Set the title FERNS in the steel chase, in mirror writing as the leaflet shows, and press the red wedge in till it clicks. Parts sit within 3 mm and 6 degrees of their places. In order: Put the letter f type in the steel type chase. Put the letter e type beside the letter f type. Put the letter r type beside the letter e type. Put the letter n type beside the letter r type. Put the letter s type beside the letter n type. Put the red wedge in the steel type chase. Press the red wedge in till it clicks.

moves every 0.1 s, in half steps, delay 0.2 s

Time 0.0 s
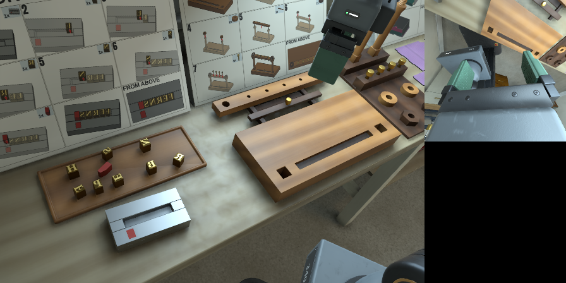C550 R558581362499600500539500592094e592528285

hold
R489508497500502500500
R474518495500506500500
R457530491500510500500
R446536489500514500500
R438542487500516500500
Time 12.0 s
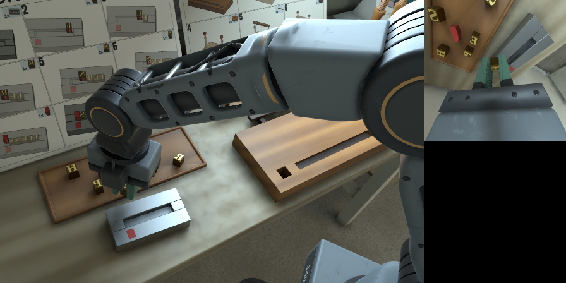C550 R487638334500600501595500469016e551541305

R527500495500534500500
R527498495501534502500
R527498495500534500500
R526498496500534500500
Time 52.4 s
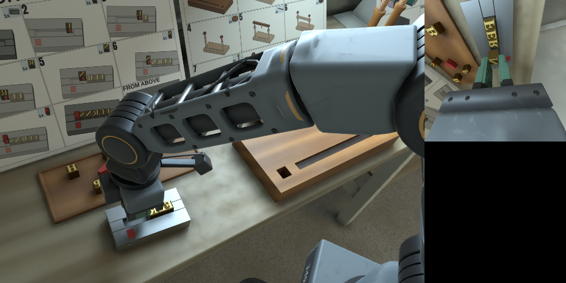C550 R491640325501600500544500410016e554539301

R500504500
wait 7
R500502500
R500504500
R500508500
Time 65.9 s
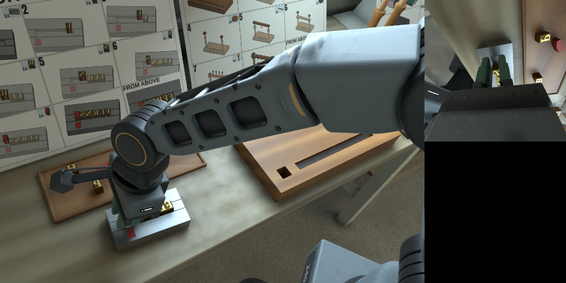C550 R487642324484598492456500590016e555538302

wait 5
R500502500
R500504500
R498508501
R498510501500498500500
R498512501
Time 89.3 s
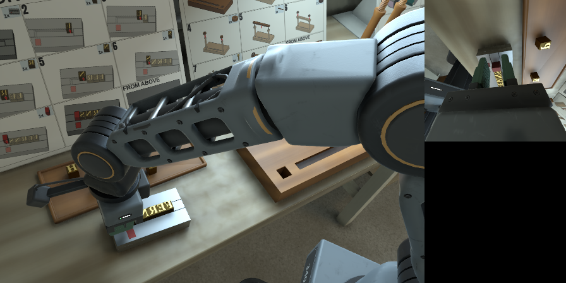C550 R484644322499600500456500590025e548542301

hold
hold
hold
R500500500500500500475
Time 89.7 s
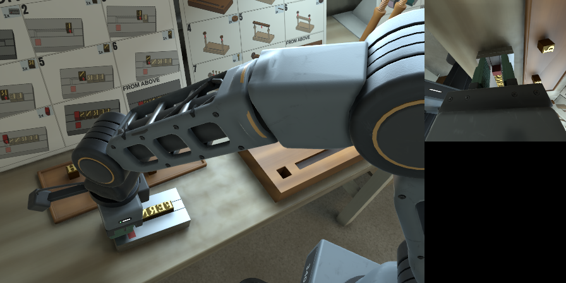C550 R484645322499600500456500590025e547543301

hold
hold
hold
hold
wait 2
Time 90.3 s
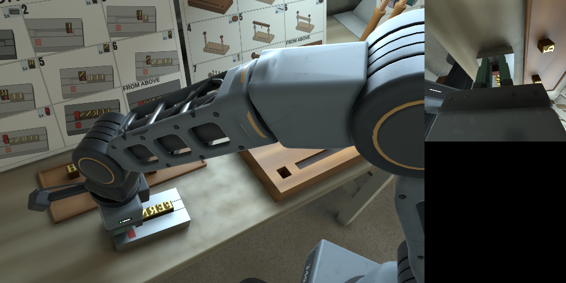C550 R484645322499600500456500590016e547543301

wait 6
R500502500
hold
R500504500
R500506500
R500508500
R500508500
R500510500
R500512500
R500514500
hold
hold
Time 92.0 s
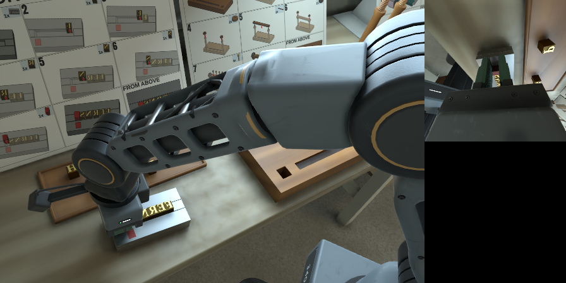C550 R484646322500600500456500590016e547543301

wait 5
R500516500
R500518500
R500520500
R500522500
R500524500
R500526500
R500526500
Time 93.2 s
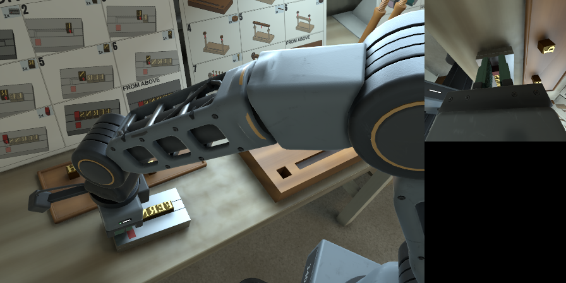C550 R484646322500600500456500590016e547543301

R500526500
hold
hold
hold
hold
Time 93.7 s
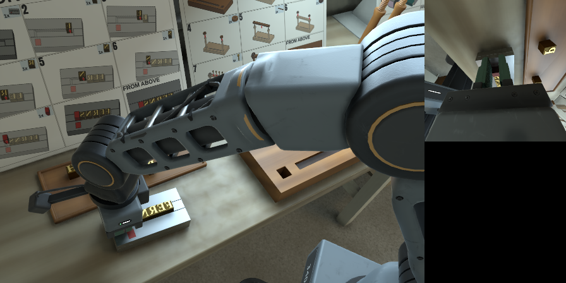C550 R484647322500600500456500590016e546544301

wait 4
R500520500
R500516500
R500512500
R500506500
R500504500
R500500500
R500498500
R500496500
R500494500
R502492499
hold
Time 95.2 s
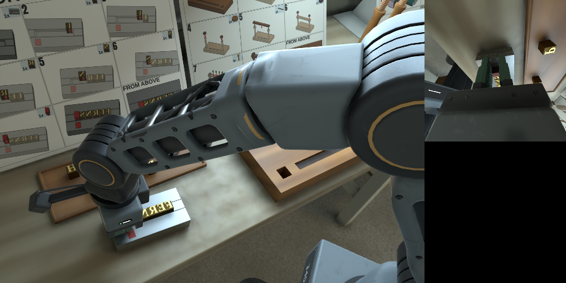C550 R484647322499600500456500590016e547543301

hold
hold
hold
hold
hold
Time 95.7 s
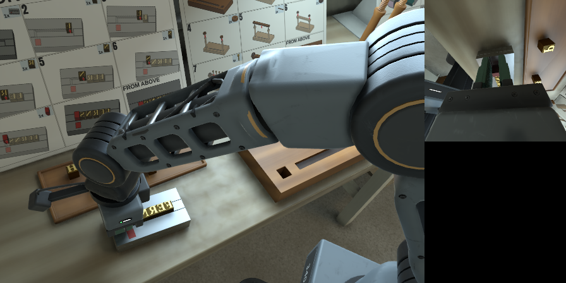C550 R484645322499600500456500590016e547543301

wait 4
R500496500
R500492500
R500490500
R500490500
R500490500
hold
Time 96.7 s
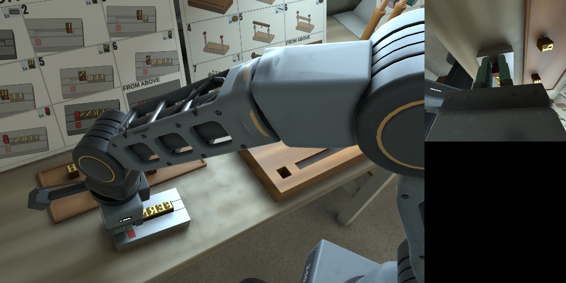C550 R484644322499600500456500590016e548542301

hold
R501504502
R501508502
R500510500
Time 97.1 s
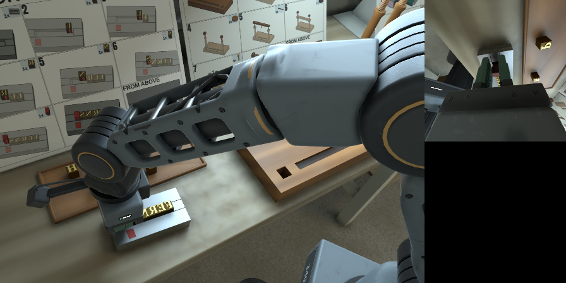C550 R484643322499600500456500590016e549542301

R500512500
R500510500
R498508501
R498506501
